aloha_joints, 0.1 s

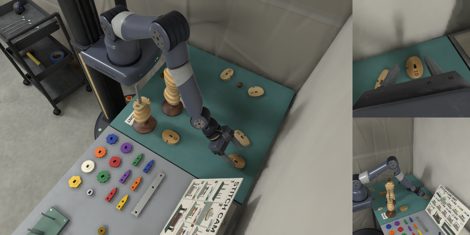R joints 15 69 77 140 21 28, 715 -123 54, 79 3 -61, 3 -100 0, 69. Torso joints 590. Base. Camera 727 -592 986, -28 44 -85, 84 55 1
[0.263, 1.200, 1.335, 2.438, 0.364, 0.488, 0.63, 0.590, 0.000, 0.000, 0.000]

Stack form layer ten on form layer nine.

[0.257, 1.210, 1.329, 2.471, 0.360, 0.465, 0.63, 0.590, 0.000, 0.000, 0.000]
